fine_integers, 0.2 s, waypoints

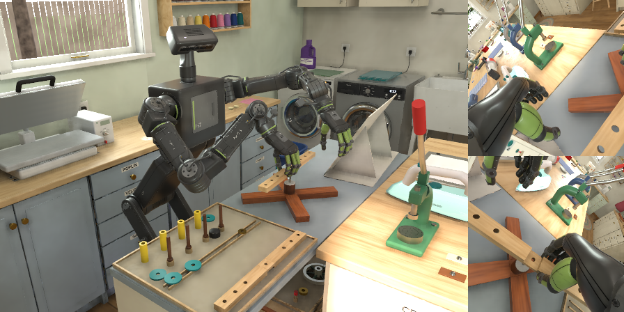R 508 -80 117, 0 0 -100, 100 9 0, 25, tips 15 28 124, 21 68 125, 5 68 125, -12 67 122, -28 65 110. L 601 93 154, 0 0 -100, -94 35 0, 65, tips 15 -7 125, 21 -86 125, 4 -86 126, -12 -87 122, -27 -89 109. Base. Camera 1088 -1209 663, -54 76 -36, 82 57 -2
50767,-7978,11733,21184,23149,-9,2541,1455,2764,12369,2130,6840,12502,452,6770,12543,-1216,6694,12190,-2800,6480,10951,60059,9261,15436,-17956,25768,10,6463,1516,-668,12458,2118,-8637,12546,411,-8625,12550,-1244,-8665,12163,-2743,-8912,10924,0,0,0

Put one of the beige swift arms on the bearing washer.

50808,-7588,11612,21188,23175,17,1087,1519,6683,10475,2033,4607,11704,501,5330,11942,-1209,6044,12004,-2793,6474,10952,60060,9237,15433,-17952,25762,21,6495,1525,-624,12466,2119,-8685,12556,417,-8675,12494,-1240,-8684,12163,-2800,-8961,10892,0,0,1
